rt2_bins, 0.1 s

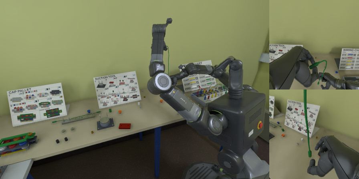R 526 54 996, 0 56 -83, 100 0 -1, 18, tips 17 23 106, 17 71 107, 6 43 74, -10 41 66, -21 39 59. L 527 120 1302, -1 -64 -77, -100 0 1, 1, tips 18 -34 107, 19 -56 108, 6 -45 63, -10 -43 56, -22 -42 51. Base. Camera -174 780 1496, 77 -44 -46, -53 -85 -6

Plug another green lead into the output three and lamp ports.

0 128 131 128 128 128 128 206 128 128 128 128 128 128 128 128 128 128 128 128 128 128 128 128 128 128 128 128 128 255 128 128 128 128 128 128 128 128 128 128 128 128 128 128 128 128 128 128
